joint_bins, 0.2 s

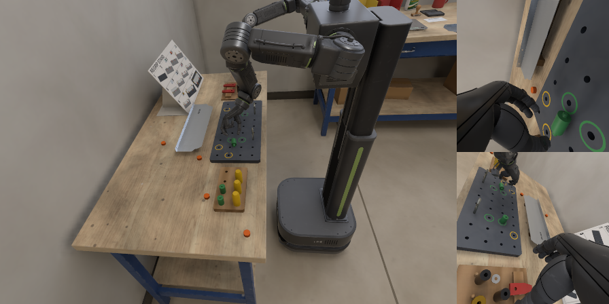R joints 31 90 -42 113 110 -50 -42, 421 -345 1035, 0 0 -100, 58 82 0, 81, tips 13 -10 103, 18 89 104, 3 90 105, -11 90 102, -24 88 86. L joints 104 -4 -144 109 67 -81 116, 435 116 925, -9 58 -81, -99 -15 0, 36, tips 13 -15 104, 20 -63 105, 5 -63 105, -8 -34 55, -18 -33 50. Torso joints 808. Base. Camera 284 941 1593, 16 -72 -68, -99 -11 -11

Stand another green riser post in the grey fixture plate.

128 128 128 128 128 128 128 255 128 128 128 128 128 128 128 128 128 128 128 128 128 128 128 124 127 127 125 126 128 129 111 128 128 128 128 128 128 128 128 128 128 128 128 128 128 128 128 128 128 128
